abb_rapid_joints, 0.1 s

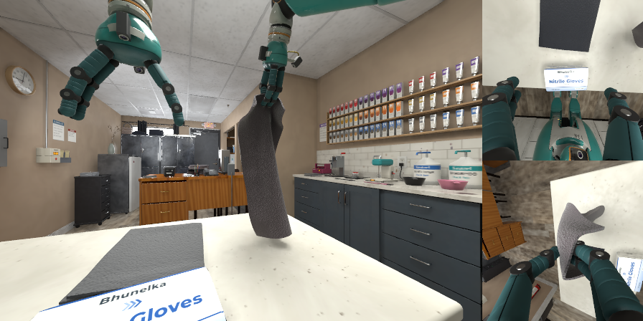R joints 126 58 -84 55 -81 90 25, 631 -267 1289, 44 0 -90, -90 0 -44, 0, tips 0 -10 146, 12 5 147, -12 9 147. L joints 118 39 -72 67 -72 106 -33, 505 53 1183, 0 0 -100, 0 -100 0, 126, tips 0 75 145, 12 -74 147, -12 -74 147. Torso joints 477. Head -20 0. Camera 193 -30 1104, 94 -33 0, -33 -94 0
T_ROB_R: MoveAbsJ [125.8,57.5,-83.9,54.7,-80.5,90.2,24.7], vmax, fine, tool0;
T_ROB_R: g_MoveTo 0.5;
T_ROB_R: Set_thumb [0.0,-10.3,146.3];
T_ROB_R: Set_index [11.5,5.3,147.4];
T_ROB_R: Set_middle [-11.5,9.1,147.3];
T_ROB_L: MoveAbsJ [118.3,38.8,-71.6,67.0,-71.9,106.0,-32.7], vmax, fine, tool0;
T_ROB_L: g_MoveTo 126.1;
T_ROB_L: Set_thumb [0.0,75.1,145.4];
T_ROB_L: Set_index [11.5,-74.0,146.6];
T_ROB_L: Set_middle [-11.5,-74.0,146.6];
Set_torso [477.4];
Set_head [-19.5,-0.2];

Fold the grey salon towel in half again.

T_ROB_R: MoveAbsJ [125.1,55.4,-83.9,50.8,-81.6,88.0,22.8], vmax, fine, tool0;
T_ROB_R: g_MoveTo 0.0;
T_ROB_R: Set_thumb [0.0,5.9,138.8];
T_ROB_R: Set_index [11.5,-7.0,141.6];
T_ROB_R: Set_middle [-11.5,-3.1,141.6];
